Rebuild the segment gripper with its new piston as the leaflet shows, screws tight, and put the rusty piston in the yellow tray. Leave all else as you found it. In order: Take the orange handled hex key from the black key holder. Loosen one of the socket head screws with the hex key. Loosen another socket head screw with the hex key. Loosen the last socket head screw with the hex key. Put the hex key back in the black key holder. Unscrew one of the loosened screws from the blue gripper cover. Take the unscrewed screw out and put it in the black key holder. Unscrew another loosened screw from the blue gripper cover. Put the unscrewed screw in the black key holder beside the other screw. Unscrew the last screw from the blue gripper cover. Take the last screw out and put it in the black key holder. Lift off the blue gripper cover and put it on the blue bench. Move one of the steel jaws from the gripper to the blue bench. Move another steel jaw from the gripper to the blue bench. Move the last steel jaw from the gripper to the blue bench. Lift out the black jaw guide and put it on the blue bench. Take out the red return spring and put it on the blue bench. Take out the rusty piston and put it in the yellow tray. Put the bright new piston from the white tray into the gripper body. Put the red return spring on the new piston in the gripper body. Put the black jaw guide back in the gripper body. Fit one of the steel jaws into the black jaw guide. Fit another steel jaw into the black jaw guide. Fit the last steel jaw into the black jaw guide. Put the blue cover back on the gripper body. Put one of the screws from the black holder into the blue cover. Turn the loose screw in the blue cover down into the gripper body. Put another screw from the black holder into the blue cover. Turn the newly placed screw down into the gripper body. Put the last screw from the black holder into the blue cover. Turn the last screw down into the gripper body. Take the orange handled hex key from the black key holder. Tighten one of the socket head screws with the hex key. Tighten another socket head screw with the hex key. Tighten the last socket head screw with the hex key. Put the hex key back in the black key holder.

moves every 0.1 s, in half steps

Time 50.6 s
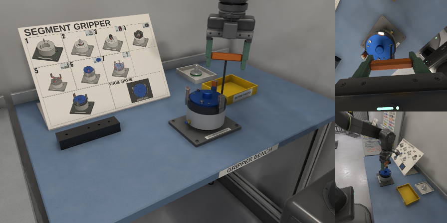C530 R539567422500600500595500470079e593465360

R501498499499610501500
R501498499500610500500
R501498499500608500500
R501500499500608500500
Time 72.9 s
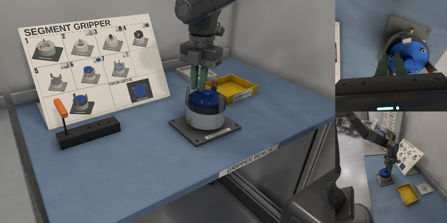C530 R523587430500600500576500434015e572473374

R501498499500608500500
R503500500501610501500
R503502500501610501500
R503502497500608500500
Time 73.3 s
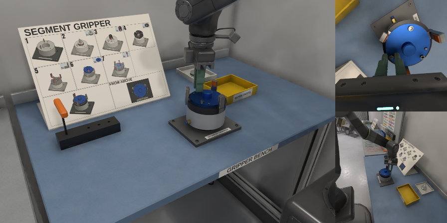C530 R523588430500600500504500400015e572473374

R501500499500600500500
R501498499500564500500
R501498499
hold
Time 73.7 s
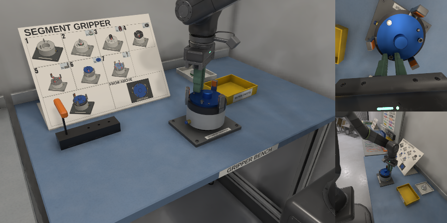C530 R523588430500600500457500410015e572473374

hold
R501500499500500500485
hold
hold
hold
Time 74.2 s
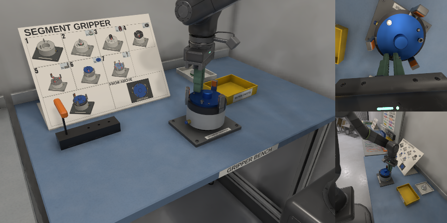C530 R523588430500600500457500410009e572473375

hold
hold
R501498499500476500500
R501498499500432500500
R501496499500402500500
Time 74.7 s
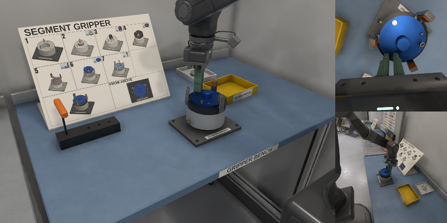C530 R523588430500600500479500402009e572473375

R501496499500394500500
R501496499500392500500
R501496499500392500500
R501496501500392500500
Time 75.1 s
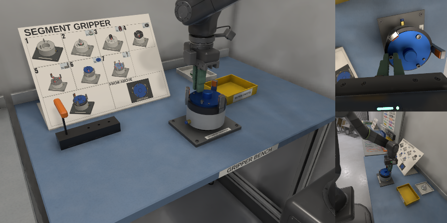C530 R523588430501600500555500417009e572473374

R500496500499392501500
R501496501499392501500
R501496501501392501500
R501498501501390501500
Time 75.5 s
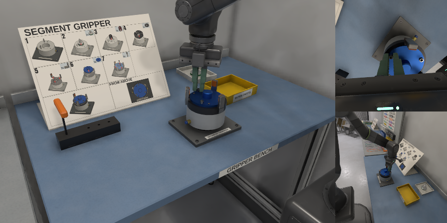C530 R523588430500600500598500482009e572473375

R501498501500390500500
R501498501500392500500
R501498501501392501500
R500498500501392501500
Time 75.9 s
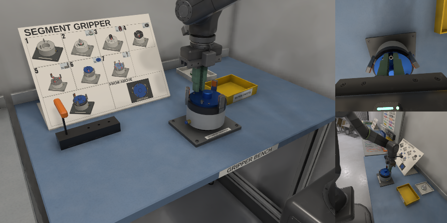C530 R523588430500600500581500559009e572473375

R500496500500392500500
R500496500500392500500
R500496500501392501500
R500496500501392501500
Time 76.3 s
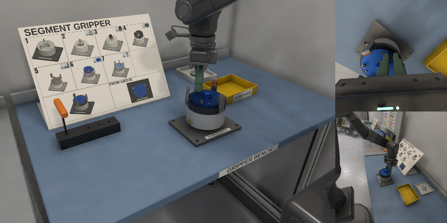C530 R523588430500600500513500599009e572473375

R500496500501392501500
R500496500500392500500
R500496500500390500500
R500496500501390501500
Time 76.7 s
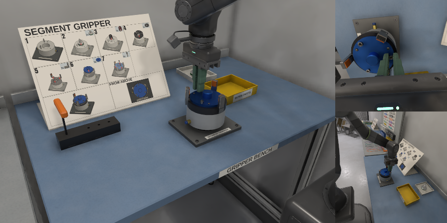C530 R523588430500600500446501584009e572473375

R500496500501392501500
R500496500501392501500
R501496501500392500500
R501496501500392500500
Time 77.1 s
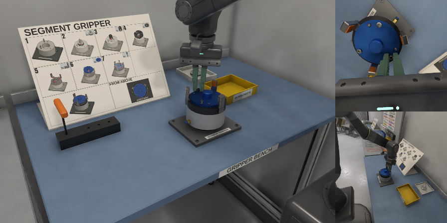C530 R523588430500600500400500509009e572473374

R501496501500392500500
R501496501501416501500
R501496501501458501500
hold
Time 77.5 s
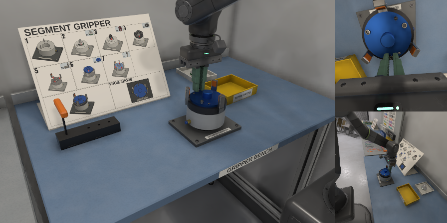C530 R523588430500600500412500452009e572473374

hold
R500498500500500500515
R500498500500500500506
hold
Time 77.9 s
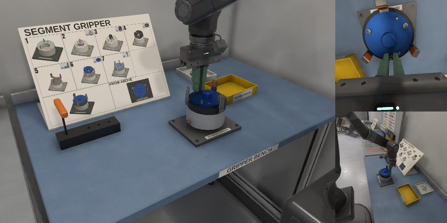C530 R523588430501600500413500451009e572473375

hold
R503498500500510500500
R503498500500546500500
R501498499501586501500
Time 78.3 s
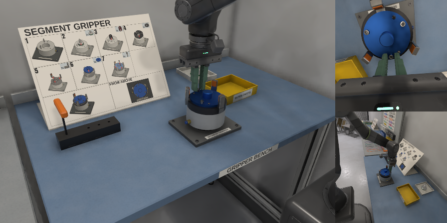C530 R523587430500600500410500457015e572473375

R501498499501604501500
R503498497500608500500
R503500497500610500500
R503500500500608500500
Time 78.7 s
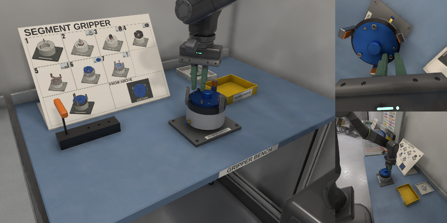C530 R523587430500600500409500542015e572473374

R503498500500608500500
R501498499500608500500
R501498499500608500500
R501498499500608500500
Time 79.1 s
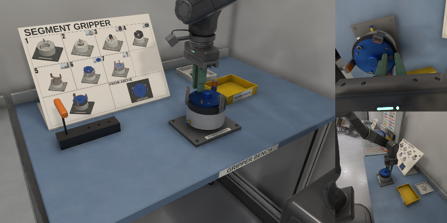C530 R523587430500600500467500594015e572473374

R501498499500610500500
R501500499501610501500
R501500499501608501500
R501498499500608500500
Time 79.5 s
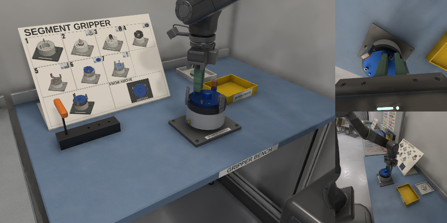C530 R523587430500600501545499589015e573473374

R501498499499608501500
R501500499499608501500
R503500500500608500500
R503498500500608500500
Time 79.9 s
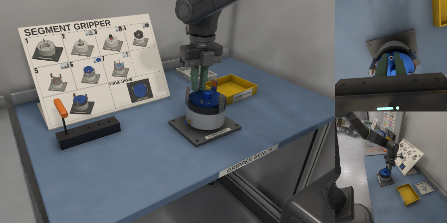C530 R523587430500600500592500538015e572473374

R501498499500608500500
R501498499500608500500
R500500500500608500500
R503500500500610500500
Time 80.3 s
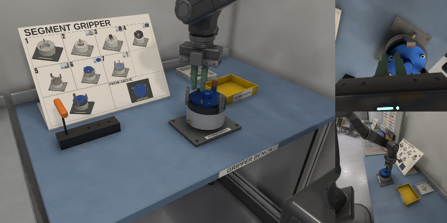C530 R523587430500600500587500451015e572473375

R503498500500610500500
R501498499501608501500
R501500499501608501500
R501502499500608500500
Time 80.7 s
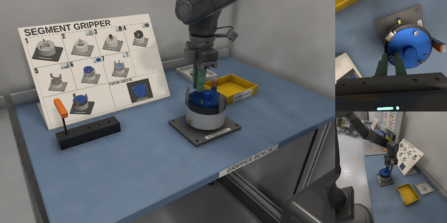C530 R523587430500600500534500406015e572473374

R501502499500608500500
R501500499500600500500
R503500500500564500500
R503500500500524500500
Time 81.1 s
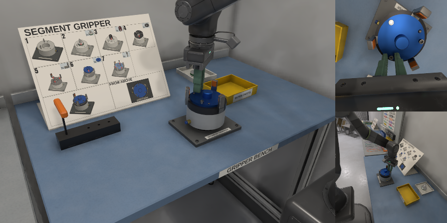C530 R523588430500600500459500409015e572473375

hold
R501498499
R501498499501500501485
hold
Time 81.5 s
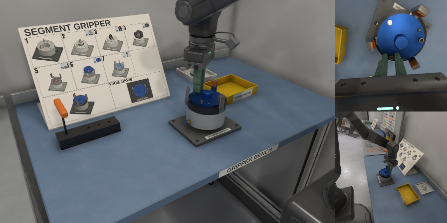C530 R523588430500600500457500410015e572473375

hold
hold
hold
hold
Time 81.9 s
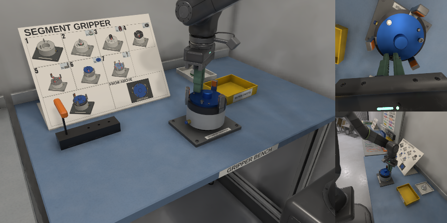C530 R523588430500600500457500410009e572473375

R503498500500492500500
R503498500500454500500
R501496499500414500500
R501496499500396500500
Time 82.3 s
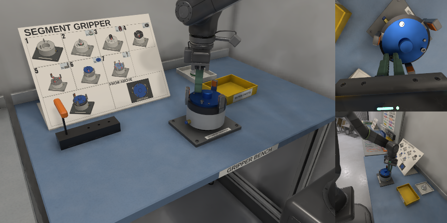C530 R523588430500600500498500400009e572473374

R501496499500392500500
R503496500500392500500
R503496500500392500500
R503496500500392500500
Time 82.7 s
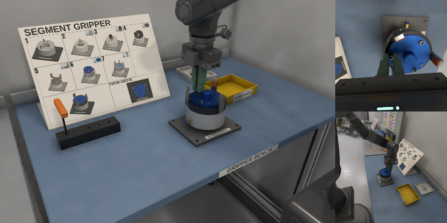C530 R523588430500600500571500429009e572473375

R501496501500390500500
R501496501500390500500
R501496501501392501500
R500496500501392501500
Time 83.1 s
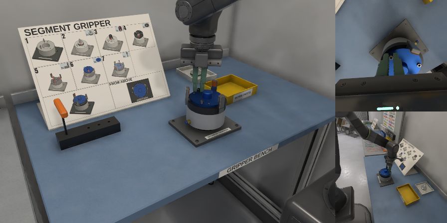C530 R523588429500600500600500503009e572473375

R500496500503392500500
R500496500503392500500
R499496501500392500500
R499498501500392500500
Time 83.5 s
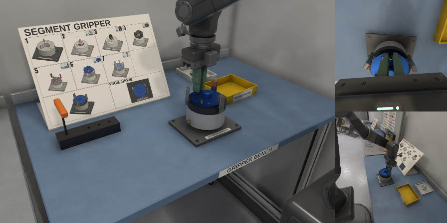C530 R523588429501600500567500574009e572473375

R500498500501392501500
R500498500501390501500
R500498500500390500500
R500498500500392500500
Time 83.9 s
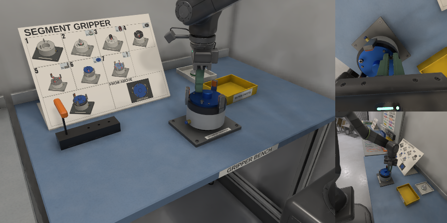C530 R524588430500600500493500600009e572473375

R500498500500392500500
R500498500500392500500
R499498499500392500500
R499498499500392503500
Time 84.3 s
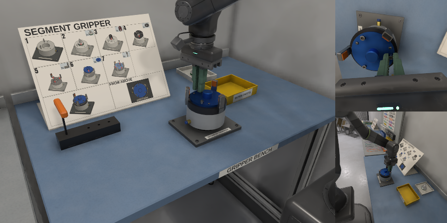C530 R524588430501600500423500564009e572473375

R500498500499392501500
R501498499500392500500
R501498499501390501500
R501498499501390501500
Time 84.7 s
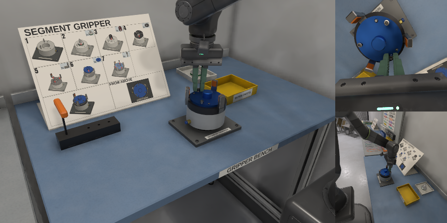C530 R523588430500600500401500488009e572473374

R501498499500400500500
R501498499500436500500
hold
hold
